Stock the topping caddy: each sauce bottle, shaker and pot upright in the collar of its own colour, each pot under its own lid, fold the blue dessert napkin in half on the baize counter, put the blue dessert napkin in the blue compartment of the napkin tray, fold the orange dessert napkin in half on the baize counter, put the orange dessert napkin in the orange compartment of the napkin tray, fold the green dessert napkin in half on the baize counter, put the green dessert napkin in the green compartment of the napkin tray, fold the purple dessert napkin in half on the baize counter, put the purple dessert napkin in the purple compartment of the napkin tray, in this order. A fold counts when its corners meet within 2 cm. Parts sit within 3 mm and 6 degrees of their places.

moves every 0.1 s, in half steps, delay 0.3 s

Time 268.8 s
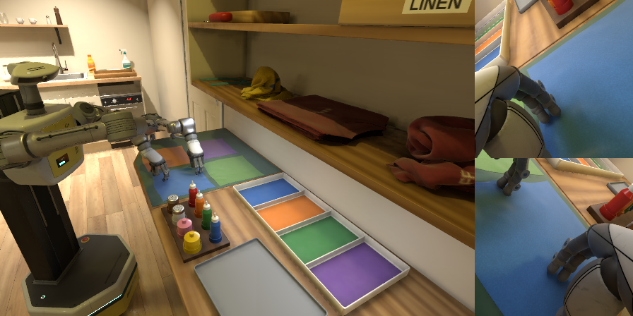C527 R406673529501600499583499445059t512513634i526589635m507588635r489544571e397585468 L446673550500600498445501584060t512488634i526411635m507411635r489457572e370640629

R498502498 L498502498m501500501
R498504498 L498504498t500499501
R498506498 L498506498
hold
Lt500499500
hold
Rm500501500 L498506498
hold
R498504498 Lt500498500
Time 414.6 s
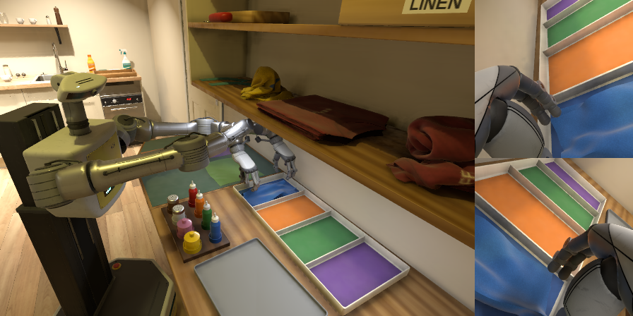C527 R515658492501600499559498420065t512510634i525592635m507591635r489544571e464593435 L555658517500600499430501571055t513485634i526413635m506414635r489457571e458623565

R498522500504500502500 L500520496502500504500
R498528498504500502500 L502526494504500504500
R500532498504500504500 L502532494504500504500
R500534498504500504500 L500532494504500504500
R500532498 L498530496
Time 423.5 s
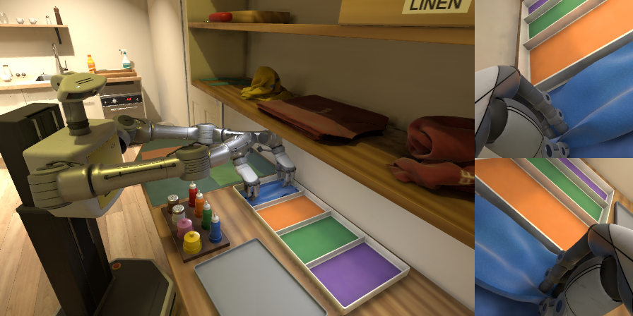C527 R518671487501600499558498419003t517539635i526557636m507560636r489543571e466600432 L557671516500600499437501578005t516463634i526441636m507441636r489457571e459629560

Rt501505499m500496499 Lt501493499i499505498m500506499
Rt501511497i498494498m500494497r500500499 Lt501495499i499503499m500503498
Rt502519493i497490496m499491495r500500497 Lt502487496i498506498m499506496r500500499
Rt503523491i496488495m499489494 L496500498500502500500t502481494i497509497m499509495r500500497
Rt503523491r500500497 Lt503478492i496511496m498511494
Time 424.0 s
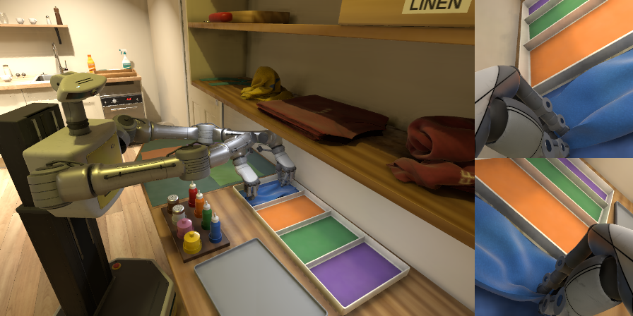C527 R518671487501600499558498419000t517539636i527554636m507556637r489543571e466600432 L557671516500600499437501578001t516463636i526446636m507445637r489457571e459628560

Rt503523492r500500497 Lt503478492r500500497
Rt503523492r500500497 Lt503478492i497510496r500500497
Rt503523492r500500497 Lt503478492r500500497
Rt503523492r500501497 Lt502478492r500500497
Rt503523492r500501497 Lt503478492r500499497
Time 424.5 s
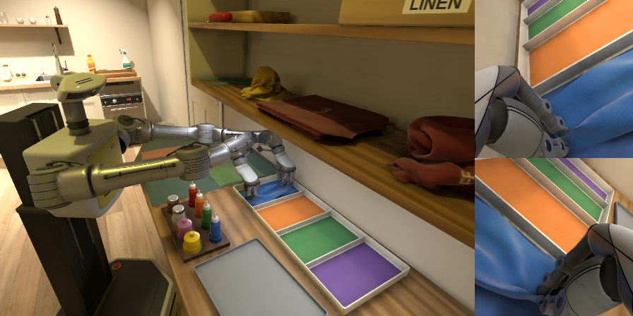C527 R518671487501600499558498419000t517539635i527553636m509556636r489543566e466600432 L557671516500600499438501578000t516461635i525447635m505446635r489457567e459628560

Rt503523492r500501497 Lt503478492r500499497
R498496498500500498500t503523492 L498498498500498498500t503478492
R498494498498500498500t503523492r500501498 L500494498498498496500t503478492r500499498
R498490496496500496500t503523492 L498490498496498496500t502478492
R498488496494500494500t503523492r500502499 L498484496494498494500t502479493r500499499
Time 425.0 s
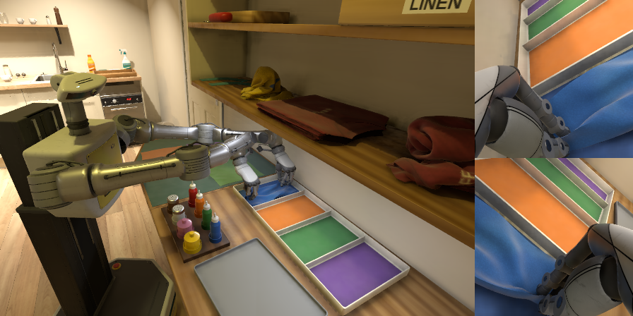C527 R518670487501600498558498419000t517539635i527553636m509556636r489545562e466600432 L557671516500600499437501578000t516461635i526447635m505446635r489456562e459629560

R498484494494500494500t503523492 L498480494494498494500t502479493r500498499
R497482492494502494500t503523492 L498478494494500492500t502479493
R499480492494502496500t503523492 L497478492494500494500t502479493
R500482494494500496500t503523492 L499482492494500494500t502479493
R500486494t503523492 L499484492t502479493
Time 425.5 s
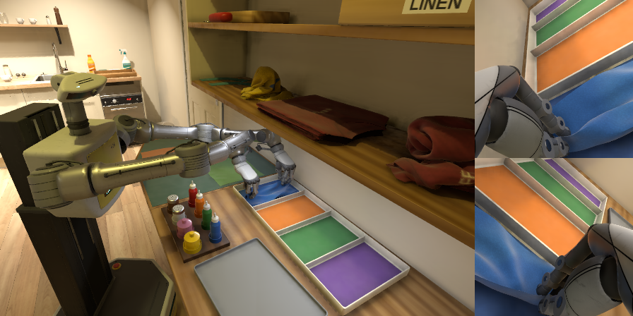C527 R518667486505600493558492419000t517539635i527553636m509556636r489547560e465598434 L558668515505600494437508577000t517461635i526447635m505447635r489453560e458629563

R500490494498500498500t503523492 L500488494496500498500t502479493
R500494496498500498500t503523492 L500490496t502479492
Rt503523492 Lt502479492
R496498498t503523492 Lt502479492
Rt503523492 Lt502479493
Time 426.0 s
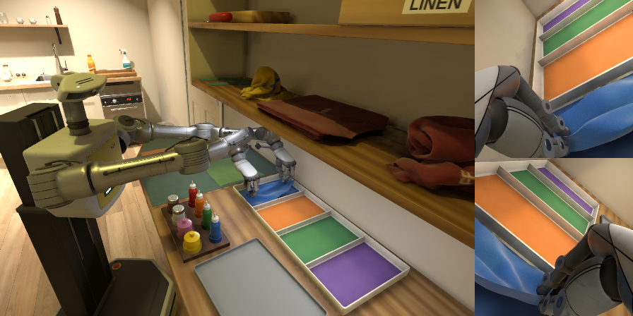C527 R519665485507599490557488419000t517539635i527553636m509556636r489547560e465596435 L558665513507599490437512576000t517461635i526447635m505447635r489453560e457629564

Rt503523492 Lt502479493
Rt503523492 Lt502479492
Rt503523492 Lt502479492
Rt503523492 Lt502479492
Rt503523492 Lt502479493
Rt503523492 Lt502479493
Rt503523492 Lt502479492
Rt503523492 Lt502479492
Rt503523492 Lt502479492
Rt503523492 Lt502479492
Rt503523492 Lt502479492
Rt503523492 Lt502479492
Rt503523492 Lt502479492
Rt503523492 Lt502479492
Rt503523492 Lt502479492
Rt503523492 Lt502479492
Rt503523492 Lt502478492
Rt503523492 Lt502478492
Rt503523492 Lt502478492
Rt503523492 Lt502479492
Rt503523492 Lt502479492
Rt503523492 Lt502479492
Rt503523492 Lt502478492
Rt503523492 Lt502478492
Rt503523492 Lt502478492
Rt503523492 Lt502478492
Rt503523492 Lt502478492
Rt503523492 Lt502478492
Rt503523492 Lt502478492
Rt503523492 Lt502478492
Rt503523492 Lt502478492
Rt503523492 Lt502478492
Rt503523492 Lt502478492
Rt503523492 Lt502478492
Rt503523492 Lt502478492
Rt503523492 Lt502478492
Rt503523492 Lt502478492
Rt503523492 Lt502478492
Rt503523492 Lt502478492
Rt503523492 Lt502478492
Rt503523492 Lt502478492
Rt503523492 Lt502478492
Rt503523492 Lt502478492
Rt503523492 Lt502478492
Rt503523492 Lt502478492
Rt503523492 Lt502478492
Rt503523492 Lt502478492
Rt503523492 Lt502478492
Rt503523492 Lt502478492
Rt503523492 Lt502478492
Rt503523492 Lt502478492
Rt503523492 Lt502478492
Rt503523492 Lt502478492
Rt503523492 Lt502478492
Rt503523492 Lt502478492
Rt503523492 Lt502478492
Rt503523492 Lt502478492
Rt503523492 Lt502478492
Rt503523492 Lt502478492
Rt503523492 Lt502478492
Rt503523492 Lt502478492
Rt503523492 Lt502478492
Rt503523492 Lt502478492
Rt503523492 Lt502478492
Rt503523492 Lt502478492
Rt503523492 Lt502478492
Rt503523492 Lt502478492
Rt503523492 Lt502478492
Rt503523492 Lt502478492
Rt503523492 Lt502478492
Rt503523492 Lt502478492
Rt503523492 Lt502478492
R500496496t503523492 L498496496500500498500t502478492
R500496494t503523492 L499496492t502478492
R501494492498500498500t503523492 L501496488498500498500t502478492
R503490488496500496500t503523492 L505496484498500496500t502478492
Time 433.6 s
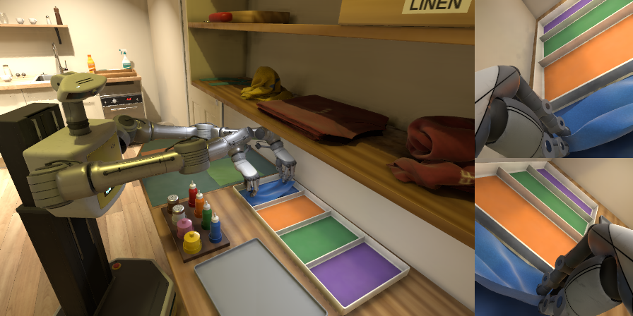C527 R519665485507599490557487419000t517539635i527554636m509556636r489547560e465596435 L558664513507599490437513576000t517461635i526448635m505448635r489453560e457630564

R505488486494500496500t503523492 L507494482496500496500t502479492
R503486486494500496500t503523492 L509492479496500496500t502479492
R503486486494500496500t503523492 L509490479496500494500t502478492
R503484486494500496500t503523492 L505488482496500494500t502478492
R505484486494500496500t503523492 L505486482496500494500t502478492
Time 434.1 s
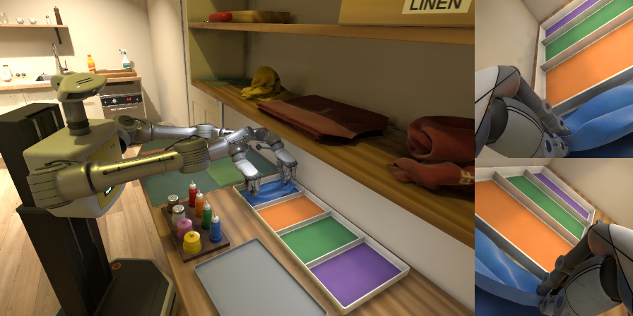C527 R520663482509599486557483420000t517539635i527554636m509556636r489547560e465594434 L560664510510599487437516576000t517461635i526448635m505448635r489453560e458630561

R505484484496500496500t503523492 L505484482496500494500t502478492
R505486484496500496500t503523492 L505482482494500496500t502479492
R503486484496500496500t503523492 L505482484494500496500t502479492
R503488484496500496500t503523492 L507480484496500496500t502478492
R505488484496500496500t503523492 L507480482498500496500t502478493e511488485
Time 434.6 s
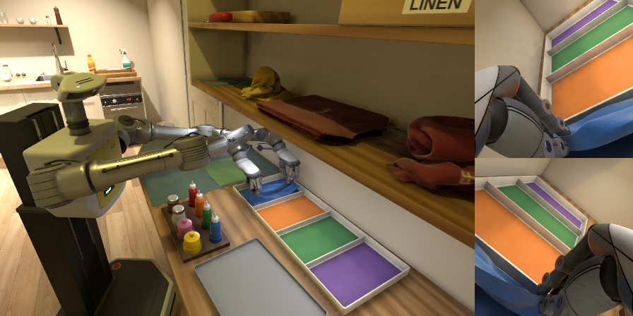C527 R522659479513598482557478421000t517539635i527554636m509556636r489547560e465592433 L562661505514598483438522575000t517461635i526448635m505448635r489453560e459630559

R505490484t503523492 L507480480498500496500t502478492e511486483
R505490486498500498500t503523492 L507480480t502478492
R503494488498500498500t503523492 L505484480498500498500t502479492
R501504492t503523492 L503490484498500498500t502479492
R500510494t503523492 L503496490t502479492
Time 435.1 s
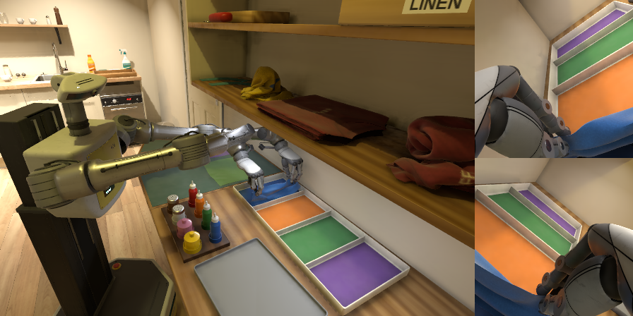C527 R524657475515596478556474421000t517539635i527554636m509556636r489547560e465589431 L565656501517596480439526575000t517461635i526448635m505448635r489453560e461628557

R498514498t503523492 L500508496t502479492
R496514502t503523492 L496518500t502479492
R494512506502500502500t503523492 L492518505t502479492
R491510509t503523492 L491514509502500502500t502479492
R489510511504500502500t503523492 L489512513504500504500t502479492
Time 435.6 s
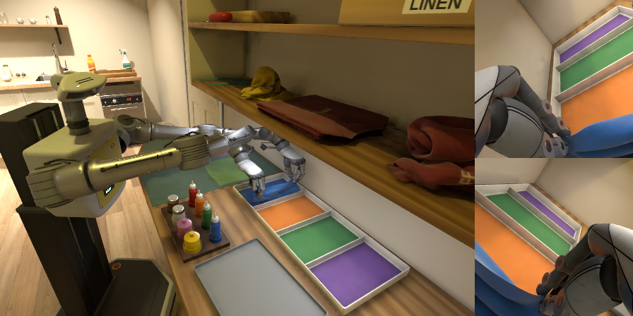C527 R525659474516596478556473422000t517539635i527554636m509556636r489547560e465591432 L566657498517596479439527574000t517461635i526448635m505448635r489453560e461629555

R489510511504500502500t503523492 L487510515504500504500t502479492
R491508511506500504500t503523492 L489510517504500504500t502479492
R491508513506500504500t503523492 L489512517504500504500t502478492
R491508513506500504500t503523492 L489512515506500504500t502478493
R491510511506500504500t503523492 L489512515506500506500t502478492
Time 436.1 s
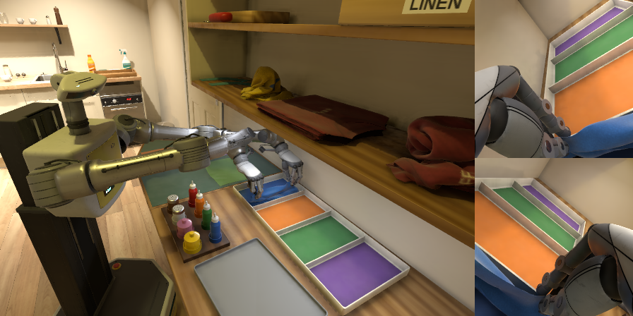C527 R523662477514597480556476421000t517539635i527554636m509556636r489547560e465593433 L564661502515597481438525575000t517461635i526448635m505448635r489453560e460630557

R491510509506500504500t503523492 L489510515506500506500t502479492
R491508509506500504500t503523492 L489510513506500504500t502479492
R493506508506500504500t503523492 L489510513506500504500t502479492
R492506506t503523492 L493508510504500504500t502479492
R494504504504498502500t503523492 L494504506504500504500t502479492
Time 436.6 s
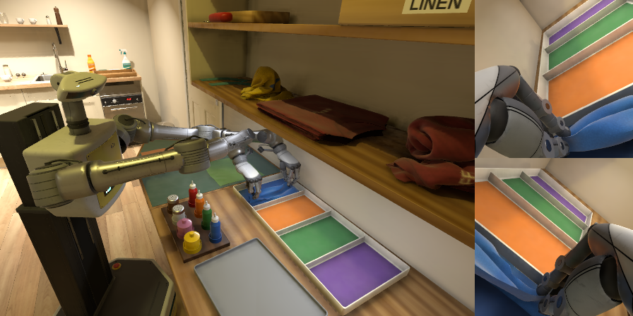C527 R521665481510598485557482420000t517539635i527554636m509556636r489547560e465595434 L562664506511598486438518576000t517461635i526448635m505448635r489453560e459630559

R496502502t503523492 L496500502t502479492
Rt503523492 L496498500t502479492
Rt503523492 Lt502479492
Rt503523492 Lt502478492
Rt503523492 Lt502478493
